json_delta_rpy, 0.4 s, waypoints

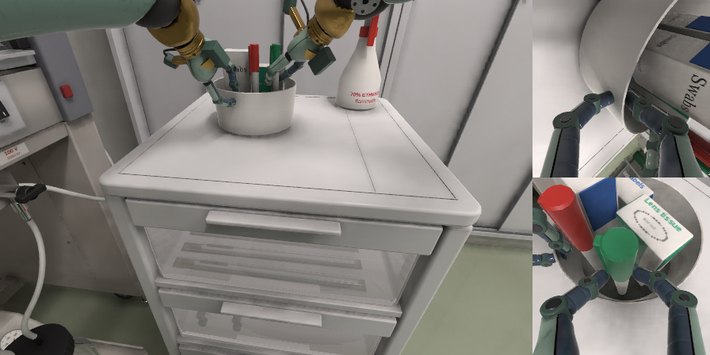R 449 -330 749, 74 10 -67, 15 -99 2, 17, tips 0 -15 96, 0 14 97. L 475 -266 728, 18 -64 -75, 34 -67 66, 4, tips 0 6 96, 0 -8 97. Camera 112 -56 838, 67 -51 -54, -60 -80 0

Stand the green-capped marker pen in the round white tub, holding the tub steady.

{"right": {"position": {"x": -13.1, "y": -1.4, "z": 14.1}, "grip": 0.24, "thumb": {"thumb_x": 0.0, "thumb_y": -1.0, "thumb_z": 0.0}, "index": {"index_x": 0.0, "index_y": 0.7, "index_z": 0.0}}, "left": {"position": {"x": 0.2, "y": 0.0, "z": -0.3}, "rotation": {"roll": -0.1, "pitch": 0.0, "yaw": 0.0}, "grip": 0.00, "thumb": {"thumb_x": 0.0, "thumb_y": -2.7, "thumb_z": -0.9}, "index": {"index_x": 0.0, "index_y": 3.4, "index_z": -1.1}}}
